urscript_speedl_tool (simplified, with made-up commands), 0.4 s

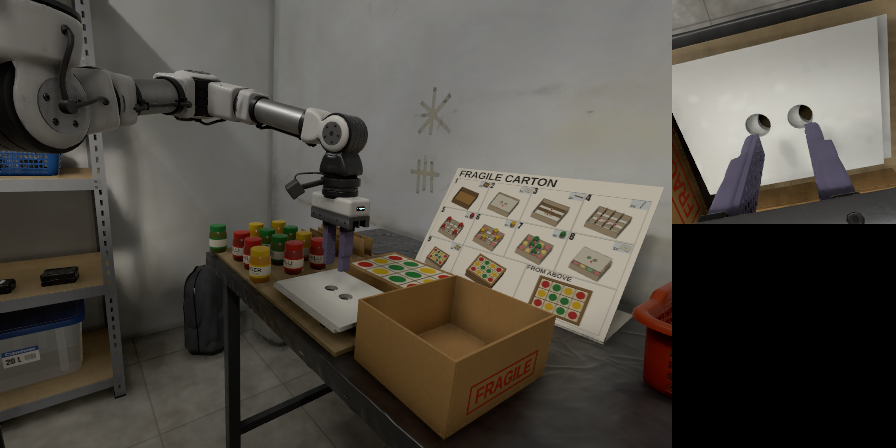R 12 202 587, 0 100 0, -61 0 79, 34. Base. Camera 302, 1 22 98, 100 -6 0

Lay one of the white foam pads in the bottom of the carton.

speedl(in_tool([-0.008, -0.013, 0.081, 0.00, 0.00, 0.02]), a=5)
rq_move(177)
set_base([0.000, 0.000, 0.000])
